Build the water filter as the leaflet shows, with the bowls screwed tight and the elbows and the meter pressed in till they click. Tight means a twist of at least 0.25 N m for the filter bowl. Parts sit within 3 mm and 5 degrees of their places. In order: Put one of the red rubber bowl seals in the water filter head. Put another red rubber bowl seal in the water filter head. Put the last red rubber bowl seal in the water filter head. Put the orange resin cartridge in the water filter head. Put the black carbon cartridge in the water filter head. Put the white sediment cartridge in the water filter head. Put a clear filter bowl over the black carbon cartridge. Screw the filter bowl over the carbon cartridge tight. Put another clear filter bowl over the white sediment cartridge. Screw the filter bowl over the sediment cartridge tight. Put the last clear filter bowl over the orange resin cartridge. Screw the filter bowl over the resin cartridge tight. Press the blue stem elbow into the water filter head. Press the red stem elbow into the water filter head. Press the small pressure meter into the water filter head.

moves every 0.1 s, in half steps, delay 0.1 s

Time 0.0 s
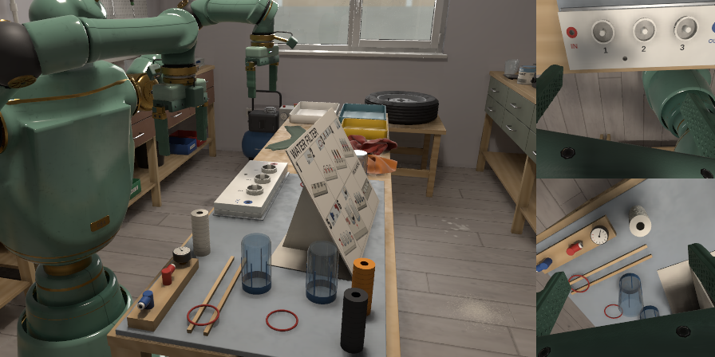C521 R458568468503600501547498588110e406517418 L496561567500600498452498412110e441508615

hold
L499500502
L499504511499502502500
L496510523497506501500
R497498501 L494518536495510502500
L491530545493514505500
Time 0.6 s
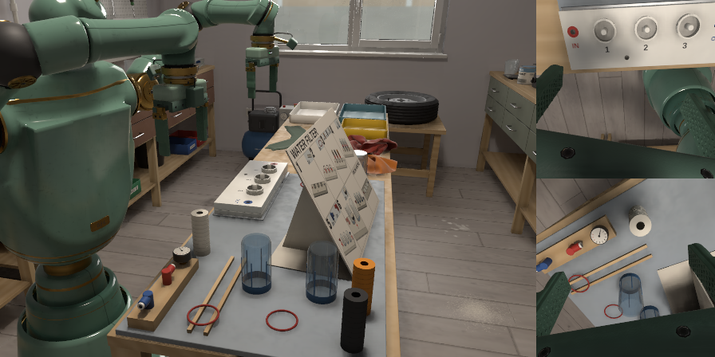C521 R458568467503600501547498588110e406517418 L496562569499600497451497413110e440510617

L491544545490520506500
L490556538490528506500
L490566526490536506500e509592542
L491574509488546505500e521604532
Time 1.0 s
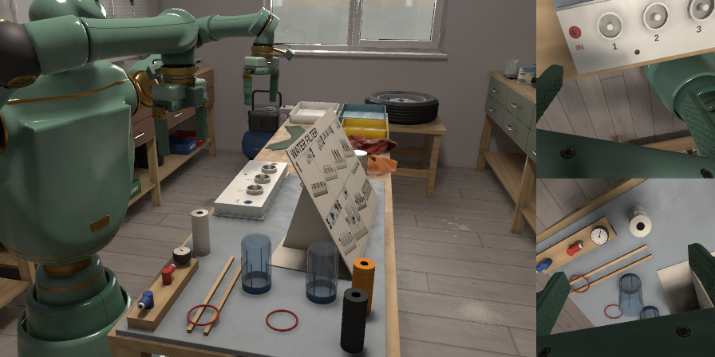C521 R458568468503600501547498588110e406517418 L494571579495599490438489422110e439523627

L494578485488554505500e534606517
L500574463490562501500e549604498
L504566443492568498500e559596485
L507554426495572493500e567584466
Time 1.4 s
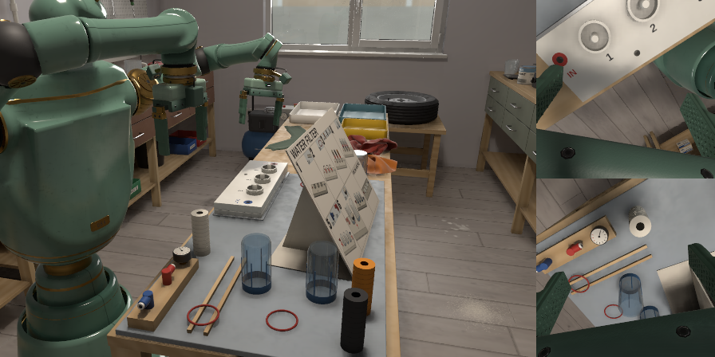C521 R458568468503600501547498588110e406517418 L492587577487598485414481453110e446546631

L508538420499572490500e568564455
L509522418501570487500e567544445
L510510419504566484500e565528440
L508502427507558483500e556516444
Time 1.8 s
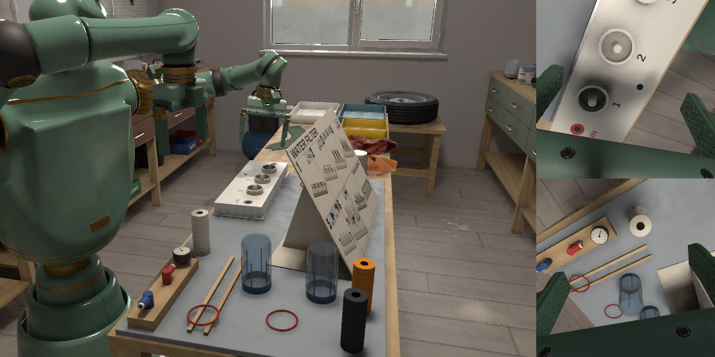C521 R458568468503600501547498588110e406517418 L494596561486599490401487506110e461561622

L507496438507550483500e543504451
L506492453505538487500e531498460
L501492469503526490500e521498475
L500496484501512494500
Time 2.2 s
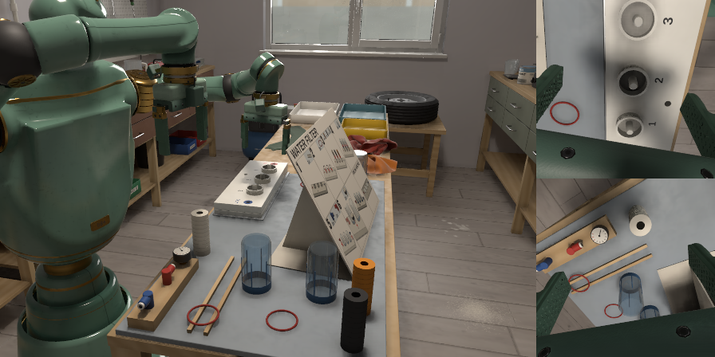C521 R458568467503600501547498588110e406517418 L496596548495600499410496542110e471562611

L501498494
L500498500500500500500
hold
hold
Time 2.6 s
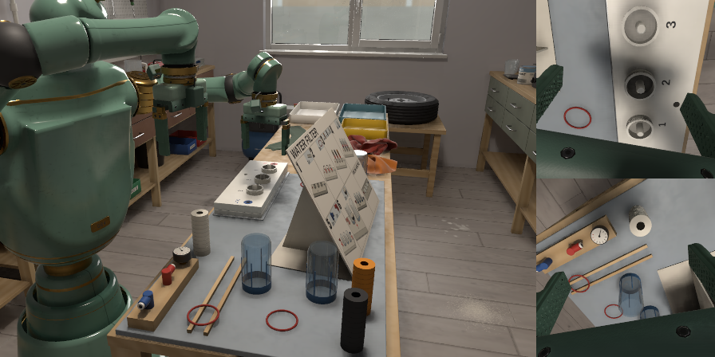C521 R458568467503600501547498588110e406517418 L496596546498600500412498548110e472563609

B501502501
B504509508
B508520519
B512532530
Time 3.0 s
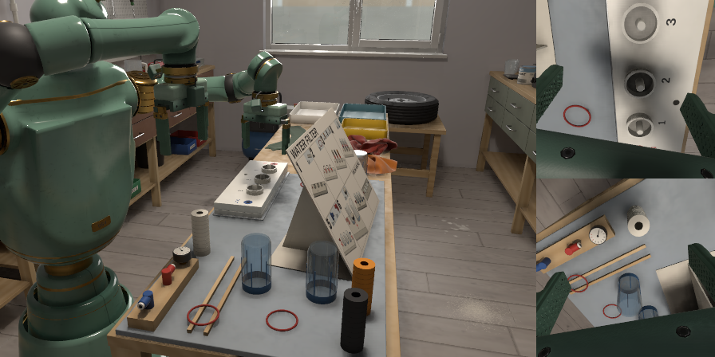C521 R460568470503600502545497589110e412517422 L497595549498600501411498546110e473563615

R505500507 B515543538
B518550544
B519552546
B518551546
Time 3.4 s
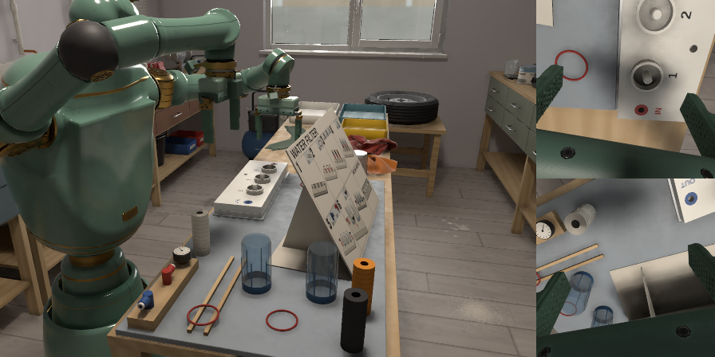C521 R478568493502600502536498593110e432517437 L507596575498600500407498537110e476563635

B517547542
B514539535
B510528525
B506515513
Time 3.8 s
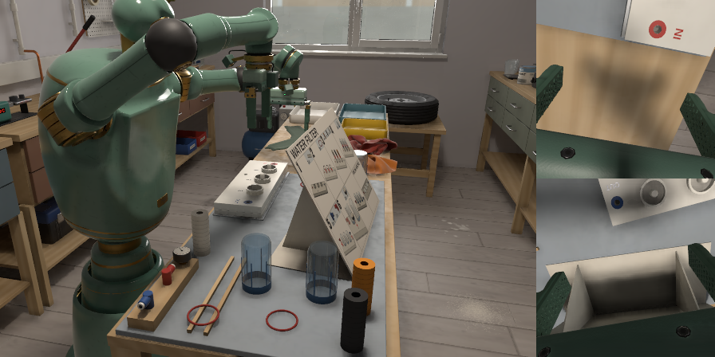C521 R498568525502600501523498597110e461517465 L515596611498600499403498524110e476563667

hold
hold
hold
hold
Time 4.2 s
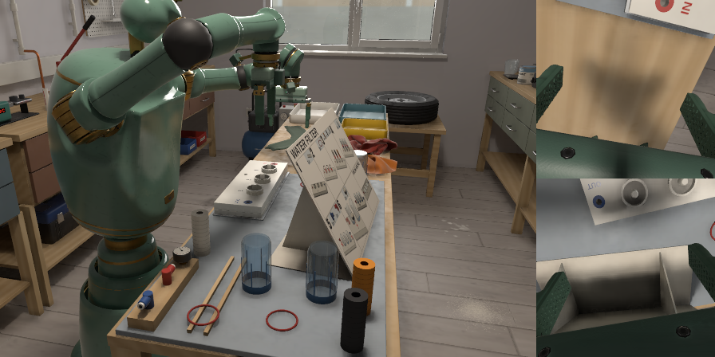C521 R499568528502600502522498598110e462517467 L515596613498600500403498523110e476563669

hold
hold
hold
hold
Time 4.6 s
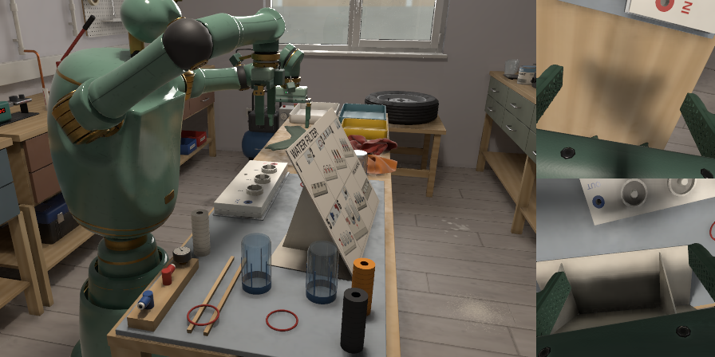C521 R500568528502600502522498598110e462517467 L516596614498600500403498523110e476563668

R501498498500502500500
R508490486500518500500
R515480472501536503500
R520474461503556504500
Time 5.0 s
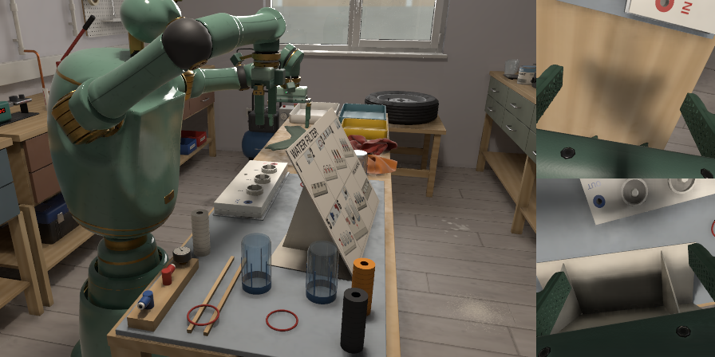C521 R501567526502600502531498595110e461517465 L516596614498600500403498523110e476563668

R522472455504574505500
R522472455504584505500
R522474455504588505500
R520478459505588503500
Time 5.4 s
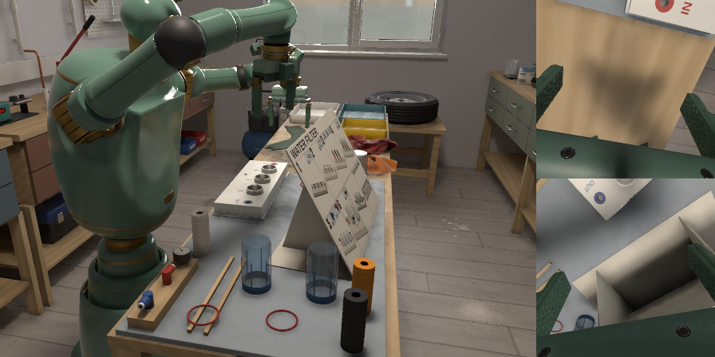C521 R505561517500600504572497570110e460516462 L516596614498600500403498523110e476563668

R521480461506586501500
R523482462508586502500
R523486462506588501500
R524490461505588498500
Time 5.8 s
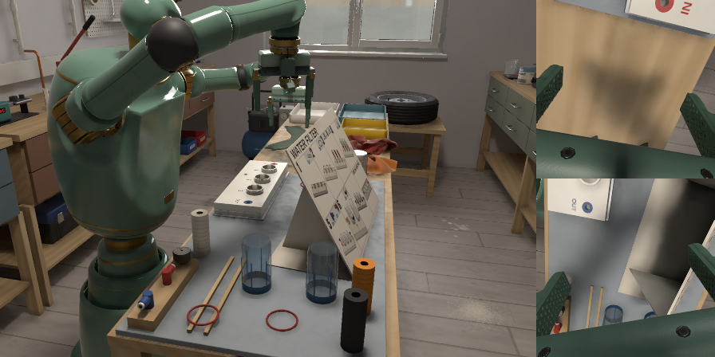C521 R509557509502600509599497510110e457517456 L516596614498600500403498523110e476563668

R522490460506588497500
R522492460506588497500
R523496458507588495500
R524498456506586494500
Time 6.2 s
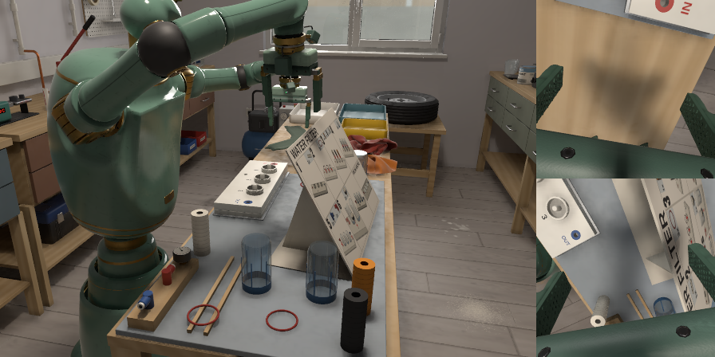C521 R514555500510599510584497446110e455518451 L516596614498600500403498523110e476563668

R525498454503586495500
R526498453501588494500
R527498451502586492500
R528498445502584492500
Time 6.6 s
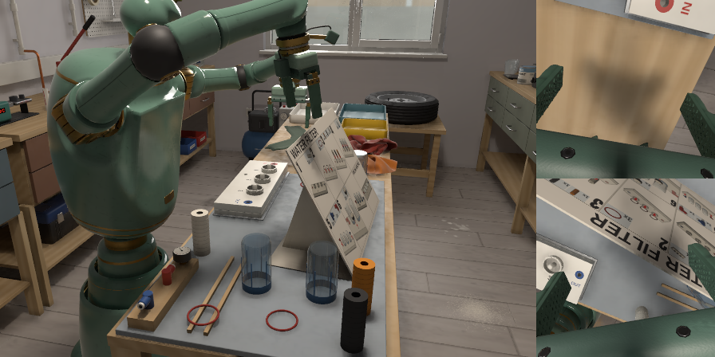C521 R519555491518598503533497406110e453519447 L516596614498600500403498523110e476563668

R527496442499580493500
R524496449498562495500
R519498462497542496500
R510498478499522497500
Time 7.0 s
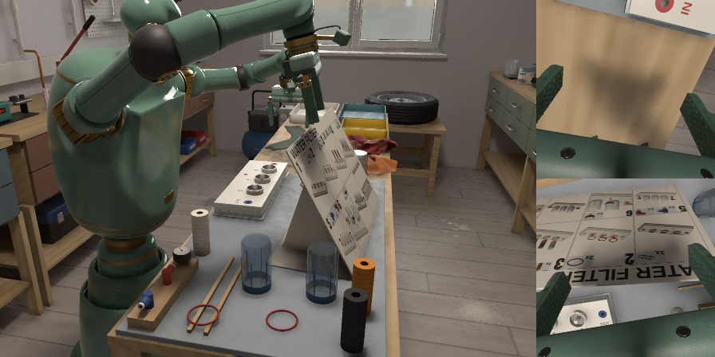C521 R526555479522597491473498404110e453519448 L516596614498600500403498523110e476563668

hold
hold
hold
hold
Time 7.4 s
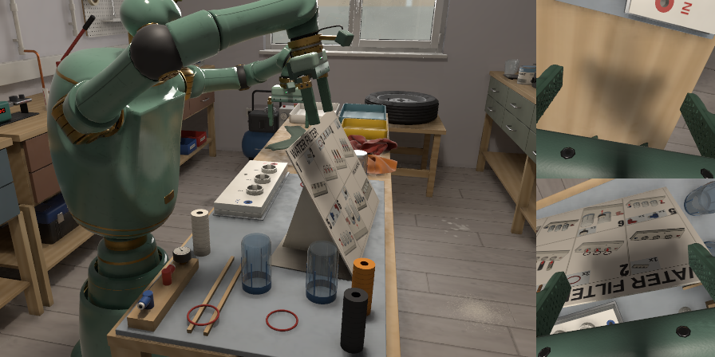C521 R527555478522597490467498406110e453519447 L516596614498600500403498523110e476563668

hold
hold
hold
R499498502
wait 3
R495498477499504502463
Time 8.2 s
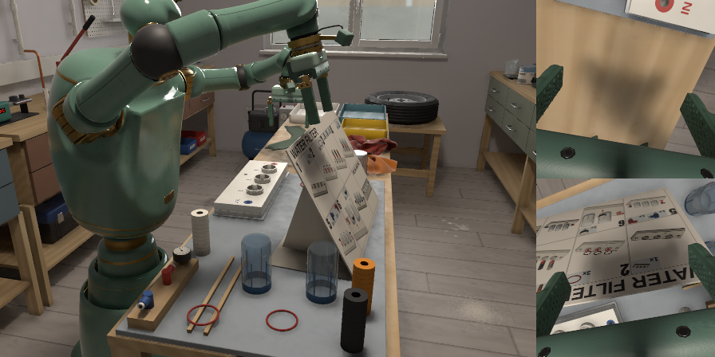C521 R527555478522597490467498406110e453519448 L516596614498600500403498523110e476563668

R489498450499510502500
R477500426501516503500
R463500406503520504500
R449500399504526505500
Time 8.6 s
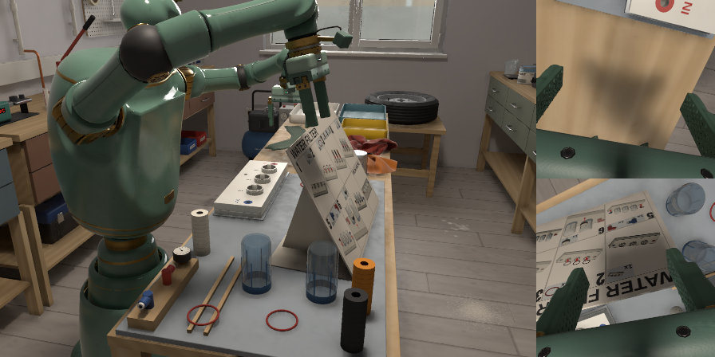C521 R524555466520597488459497409073e449519443 L516596614498600500403498523110e476563668

R436500401503530506500
R426506407503534506500
R420514413503536506500
R422532422505538507500
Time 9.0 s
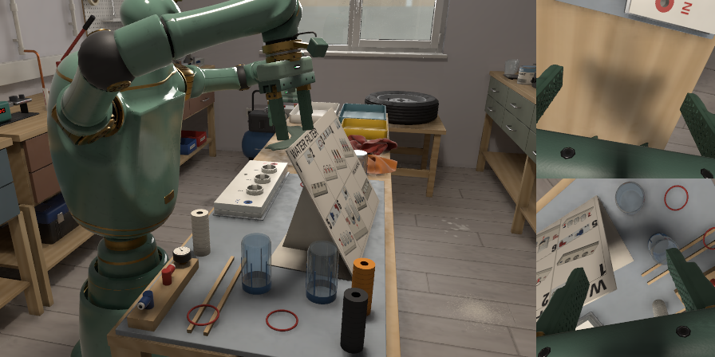C521 R508556442512598487437498423073e433522429 L516596614498600500403498523110e476563668

R424550431507540508500
R432568442507540508500
R438580450505540507500
R443590459506540506500
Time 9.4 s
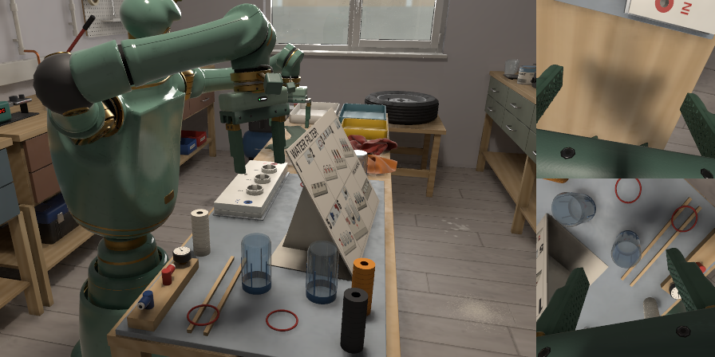C521 R494570429504599490416498445073e421531419 L516596614498600500403498523110e476563668

R444594465509540505500
R446594466509538505500
R448592462507536504500
R446594461506534501500
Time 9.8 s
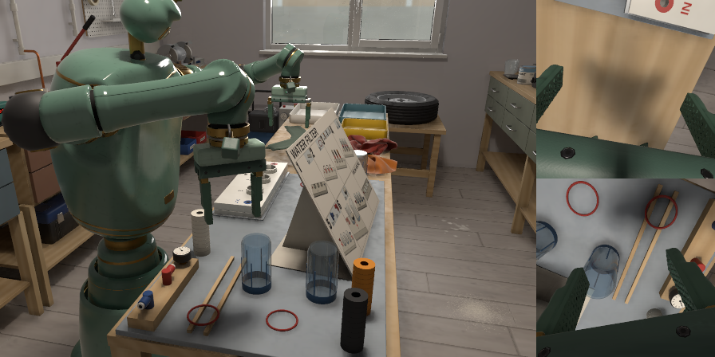C521 R482591421499600496404498471073e410544413 L516596614498600500403498523110e476563668

R445596463506532501500
R449592467506528501500
R459586475506522501500
R474572485504516500500
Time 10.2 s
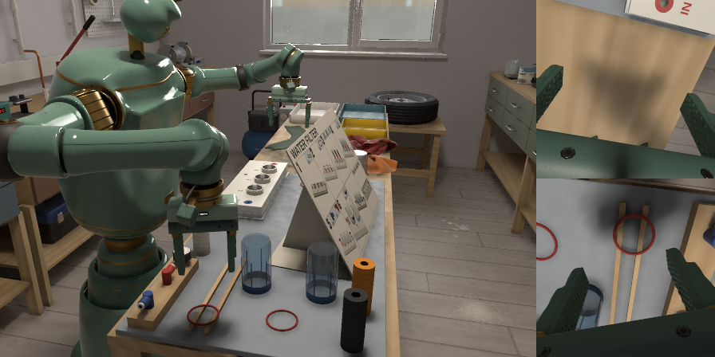C521 R472612414498600501400498492073e399553412 L516596614498600500403498523110e476563668

R488550493500510500500
R495524497500504500500
R497506501
hold
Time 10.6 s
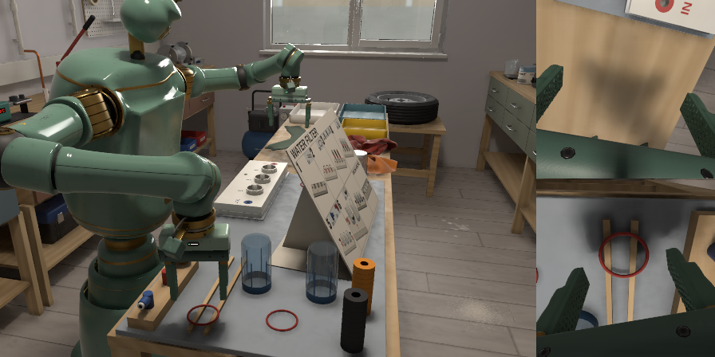C521 R470619413497600502400497497073e398555412 L516596614498600500403498523110e476563668

hold
R504516505
R506532510
R506540510
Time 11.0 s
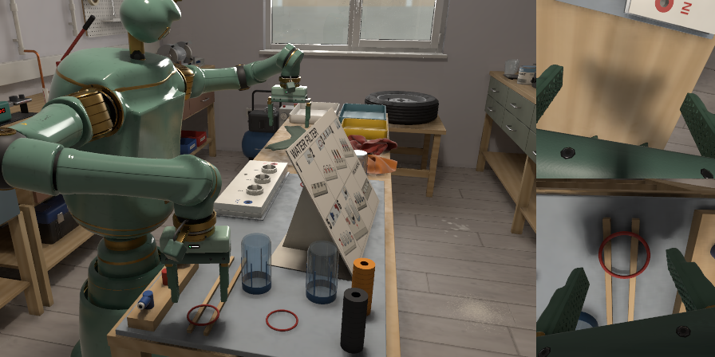C521 R471621414497600502400497497073e398555412 L515596614498600500403498523110e476563668

R504540509
R502534505
R499524502
R498512499
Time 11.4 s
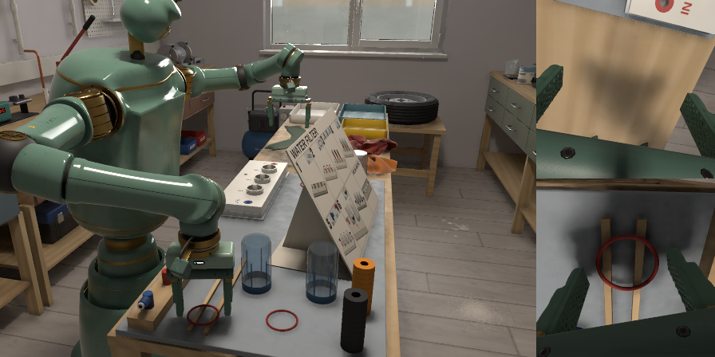C521 R472629415497600502400497497073e401557412 L516596614498600500403498523110e476563668

R500504500
hold
hold
R497498501500500500477
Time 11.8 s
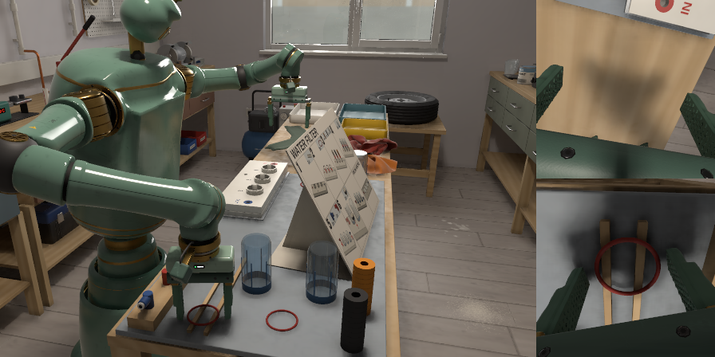C521 R472630415498600502400498497073e401557412 L516596614498600500403498523110e476563668

hold
hold
hold
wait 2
R499476502
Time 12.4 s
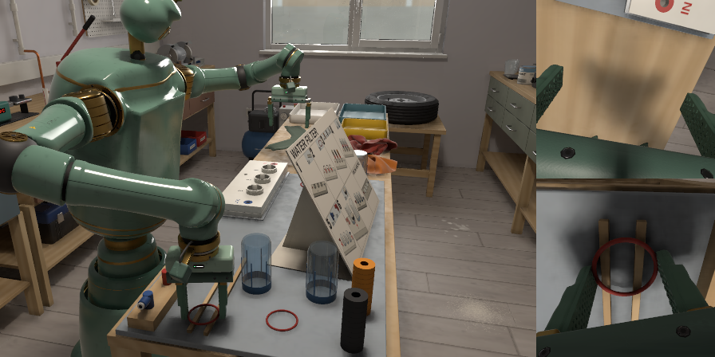C521 R472630415497600502400498497056e401557412 L516596614498600500403498523110e476563668

R501452507
R502432529
R507418554e503480499
R509416571e512472500
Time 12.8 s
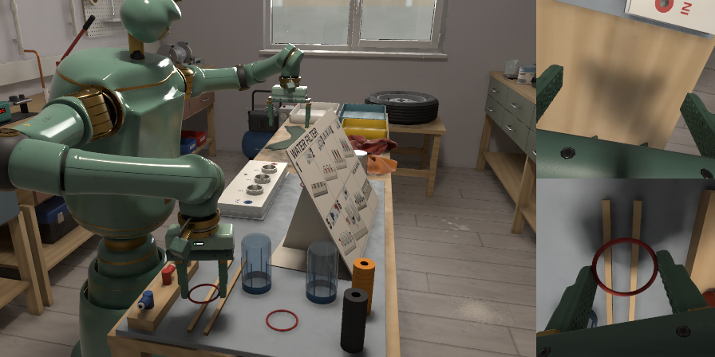C521 R472619419498600502400498497056e400556412 L516596613498600500403498523110e476563668

R510418581
R513418587
R515418588
R513418587
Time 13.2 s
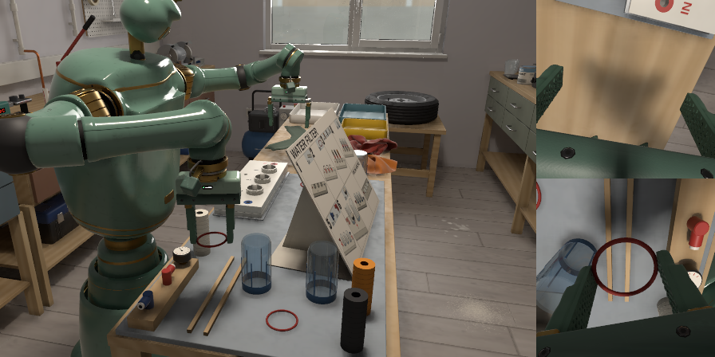C521 R475599439498600501400498497056e407548412 L516596614498600500403498523110e476563668

R512420589
R512424589
R512428594e557448525
R515440602
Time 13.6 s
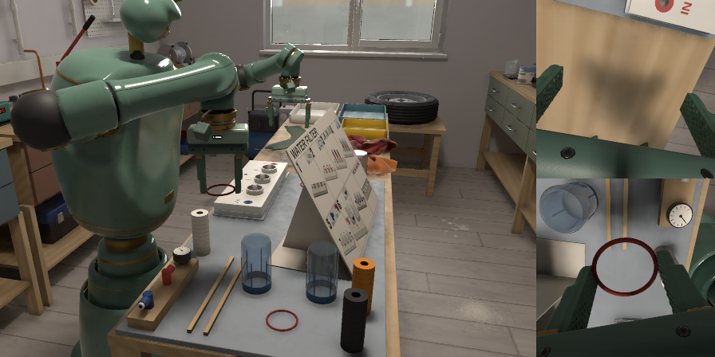C521 R478582458498600501400498497056e419538417 L516596613498600500403498523110e476563668

R518454608
R519476615
R518496617
R517518614
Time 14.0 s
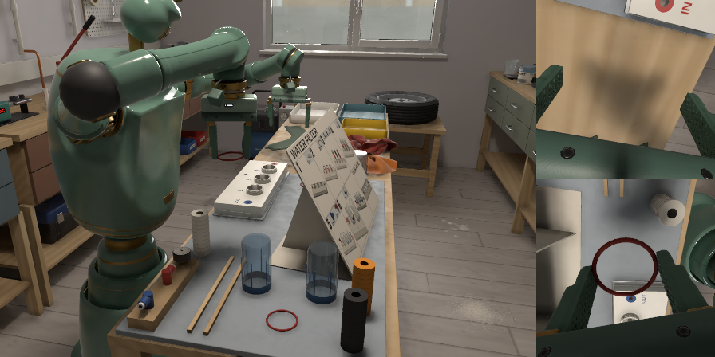C521 R481576479497600501400497497056e431532423 L516596614498600500403498523110e476563668

R516536612
R516548607
R518554604
R518558604
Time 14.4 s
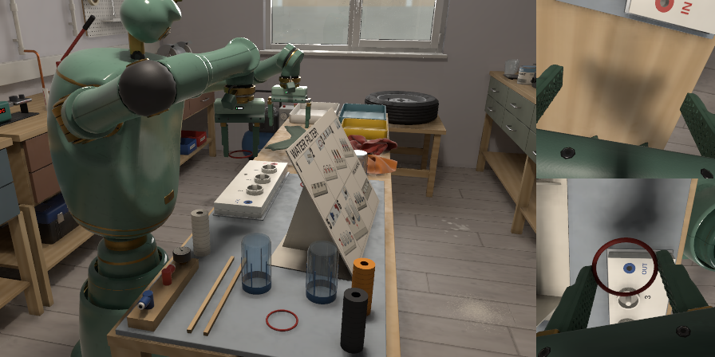C521 R485584503497600501400497497056e450533436 L516596614498600500403498523110e476563668

R519562602e569530574
R516566603e563532580
R514566599
R514570590
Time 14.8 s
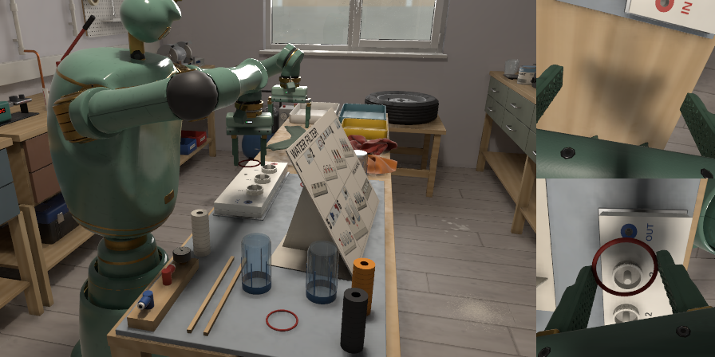C521 R489599527497600501400497497056e468541457 L516596614498600500403498523110e476562668

R515572577
R509564550
R502552526
R500528509
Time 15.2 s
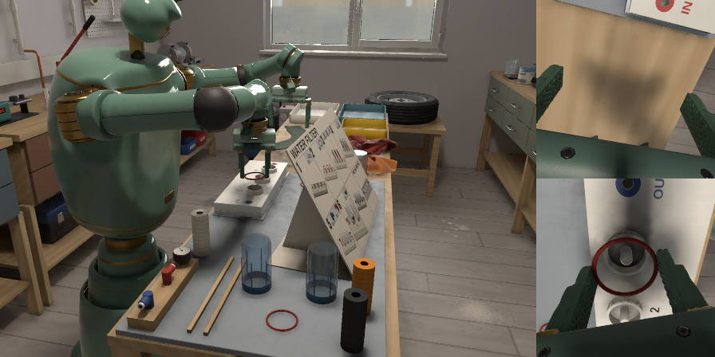C521 R492612538497600501400497497056e473548467 L516596614498600500403498523110e476562668

hold
hold
R497510501
R497520501
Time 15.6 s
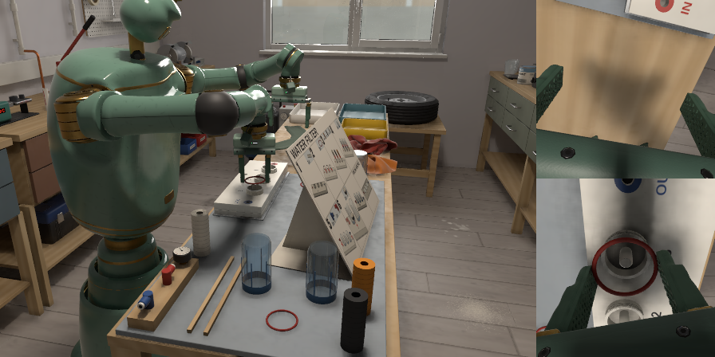C521 R492614539498600502400498497056e474550468 L516596614498600500403498523110e476562668

R500522500
R500518500
R499514497
R498510495
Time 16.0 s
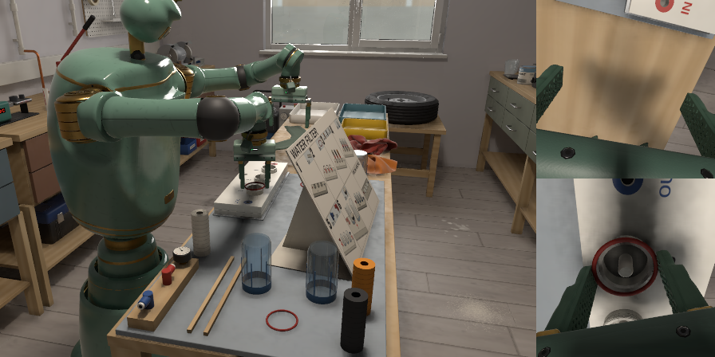C521 R491619539497600502400497497056e474553468 L516596614498600500403498523110e476562668

R499514497
R498518499
R500512500498500499500
hold
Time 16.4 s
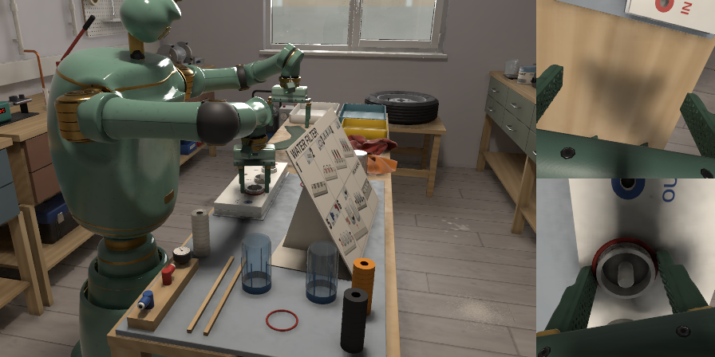C521 R491622538498600502400498497056e474555468 L516596614498600500403498523110e476562668

hold
R500500500
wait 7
R500500500500500500514
R498500499500500500512
hold
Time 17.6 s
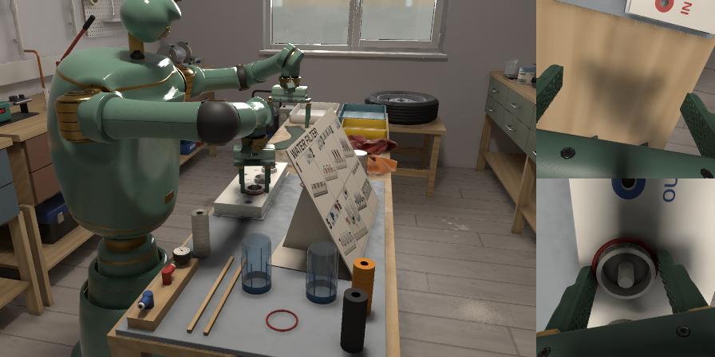C521 R491622538497600502400498496058e474555468 L516596614498600500403498523110e476562668

hold
hold
hold
R500480500 L506510481500500500463
R501460498 L517522457
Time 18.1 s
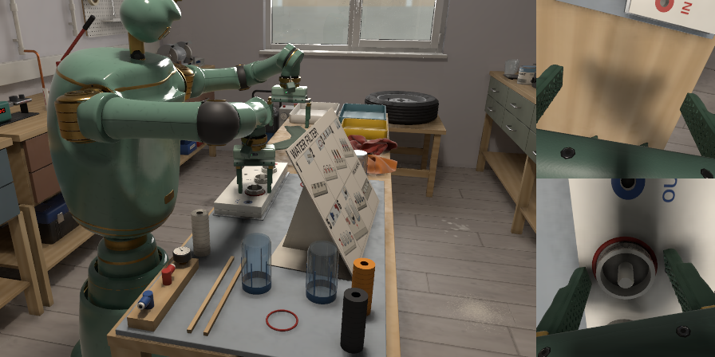C521 R491622538497600501400497497068e474555468 L516596613498600500403498523110e476562668

R497438489 L530536434
R491424479 L537546417
R486424463 L537552408
R486430451 L536554406
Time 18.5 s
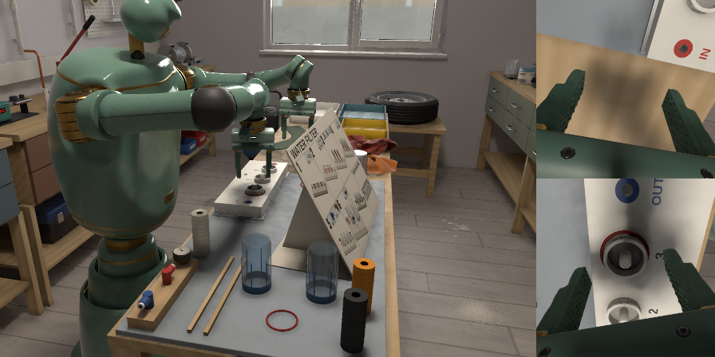C521 R490608535498600502400498497068e473547465 L523605598497600500403497523073e486568658

R490444456 L536558410499502497500
R492462468 L533560420e528552424
R494482485 L521554445e515548444
L509544471e503538470
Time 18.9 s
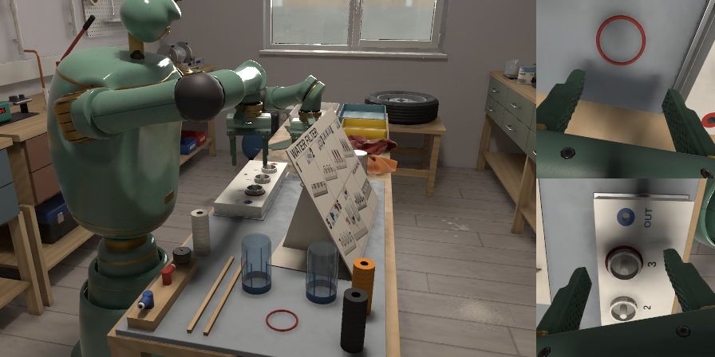C521 R488597526498600502400498497068e467540456 L530619579497600500403497523073e495580639

L502524488
hold
R498498499
hold
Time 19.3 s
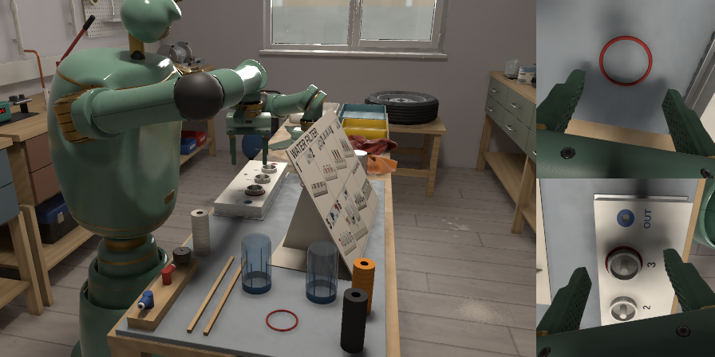C521 R488597527498600502400498496068e468540456 L531622577498600500403498524073e495582637

hold
hold
L501516494
L500532488
L498540487
